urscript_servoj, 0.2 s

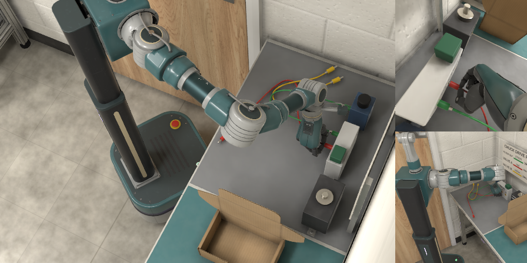R joints 79 74 -112 91 -114 77 0, 432 -512 42, 38 -10 -92, -79 -55 -27, 0, tips 18 36 106, 19 54 109, 6 43 74, -10 40 66, -21 39 60. Torso joints 749. Base. Camera -145 -1154 1845, 13 44 -89, 88 -46 -10
servoj([1.3770, 1.2918, -1.9472, 1.5849, -1.9970, 1.3357, -0.0081])
rq_move(255)
set_thumb([0.018, 0.036, 0.106])
set_index([0.019, 0.054, 0.109])
set_middle([0.006, 0.043, 0.074])
set_ring([-0.010, 0.040, 0.066])
set_little([-0.021, 0.039, 0.060])
set_torso([0.749])
set_base([0.000, 0.000, 0.0000])

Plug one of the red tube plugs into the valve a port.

servoj([1.3749, 1.2839, -1.9453, 1.5641, -1.9933, 1.3289, -0.0195])
set_thumb([0.018, 0.039, 0.105])
set_index([0.020, 0.048, 0.106])
set_middle([0.006, 0.043, 0.071])
set_ring([-0.010, 0.040, 0.064])
set_little([-0.021, 0.040, 0.058])
set_base([0.000, 0.000, 0.0001])
